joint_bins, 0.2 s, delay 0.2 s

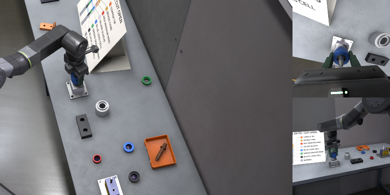R joints -42 48 50 0 81 -166, 576 382 91, 0 0 -100, 48 -88 0, 47. Torso joints 334. Camera 510 -647 1582, 19 51 -84, 98 -18 12

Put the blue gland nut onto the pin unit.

128 128 128 128 128 128 85 128
